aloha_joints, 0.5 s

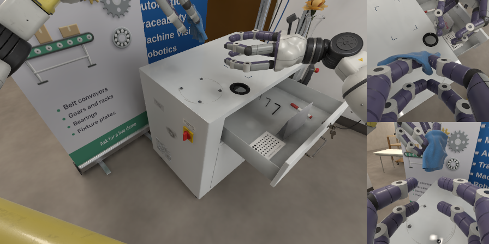R joints 68 24 -53 74 -56 53 -148, 884 45 1073, 11 98 -16, 99 -11 0, 40, tips 29 -33 234, 29 33 234, -29 33 234, -29 -33 235. L joints 93 33 -59 69 -80 90 -116, 890 226 1155, 21 -55 -81, -91 -40 4, 0, tips 30 10 236, 29 -16 236, -29 -12 235, -29 8 235. Torso joints 535. Camera 149 23 1402, 67 20 -71, 29 -96 0
[1.620, 0.581, -1.033, 1.213, -1.400, 1.577, -2.020, 0.00, 0.030, 0.010, 0.236, 0.029, -0.016, 0.236, -0.029, -0.012, 0.235, -0.029, 0.008, 0.235, 1.188, 0.421, -0.924, 1.283, -0.984, 0.925, -2.580, 0.20, 0.029, -0.033, 0.234, 0.029, 0.033, 0.234, -0.029, 0.033, 0.234, -0.029, -0.033, 0.235, 0.535]

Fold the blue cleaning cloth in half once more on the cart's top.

[1.723, 0.487, -1.089, 1.059, -1.440, 1.713, -2.131, 0.00, 0.029, -0.007, 0.228, 0.029, 0.009, 0.225, -0.029, 0.011, 0.225, -0.029, -0.015, 0.224, 1.174, 0.389, -0.901, 1.222, -0.951, 0.978, -2.652, 0.20, 0.029, -0.033, 0.234, 0.029, 0.033, 0.234, -0.029, 0.033, 0.234, -0.029, -0.033, 0.235, 0.535]
